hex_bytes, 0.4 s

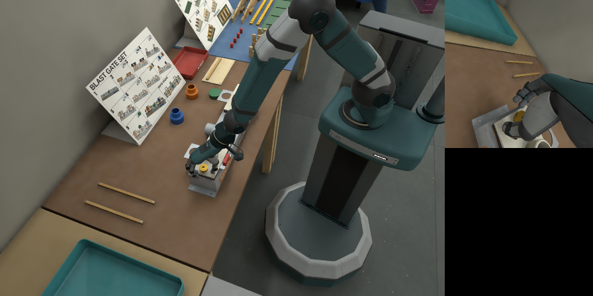R -99 877 611, 0 100 0, -99 0 -16, 40, tips 17 20 124, 24 75 125, 7 75 125. Base. Camera 1801, -3 78 63, 100 4 0

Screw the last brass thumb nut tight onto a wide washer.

76580C8157EF72C70F8CE7FE7F38007FF80C80080180C801800800800
